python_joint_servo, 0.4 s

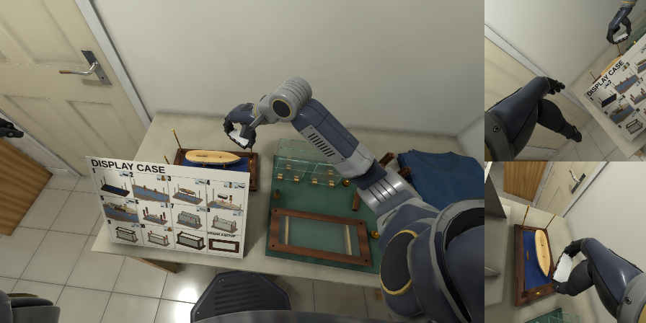R joints 36 49 -65 100 47 -76 4, 508 -65 1019, 3 3 -100, 76 65 4, 58, tips 15 10 124, 24 84 126, 6 83 125, -10 42 56, -22 42 51. L joints 93 67 -45 102 98 -94 -27, 382 407 1192, 18 -11 -98, -85 49 -21, 96, tips 15 12 123, 21 -106 124, 4 -106 125, -13 -107 122, -28 -104 102. Torso joints 661. Base. Head -9 56. Camera 103 -9 1510, 54 -8 -83, -15 -99 0
right.servo_j([0.631, 0.861, -1.133, 1.753, 0.817, -1.333, 0.077])
right.gripper.move(0.058)
right.move_thumb(0.015, 0.010, 0.124)
right.move_index(0.024, 0.084, 0.126)
right.move_middle(0.006, 0.083, 0.125)
right.move_ring(-0.010, 0.042, 0.056)
right.move_little(-0.022, 0.042, 0.051)
left.servo_j([1.627, 1.165, -0.778, 1.780, 1.715, -1.644, -0.467])
left.gripper.move(0.096)
left.move_thumb(0.015, 0.012, 0.123)
left.move_index(0.021, -0.106, 0.124)
left.move_middle(0.004, -0.106, 0.125)
left.move_ring(-0.013, -0.107, 0.122)
left.move_little(-0.028, -0.104, 0.102)
torso.move(0.661)
base.move(0.000, 0.000, 0.000)
head.move(-0.149, 0.986)

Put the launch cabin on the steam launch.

right.servo_j([0.292, 0.988, -1.093, 1.311, 1.105, -1.173, -0.362])
right.gripper.move(0.044)
right.move_thumb(0.016, 0.019, 0.124)
right.move_index(0.024, 0.080, 0.126)
right.move_middle(0.006, 0.078, 0.125)
right.move_little(-0.021, 0.042, 0.051)
left.servo_j([1.628, 1.165, -0.777, 1.780, 1.716, -1.645, -0.467])
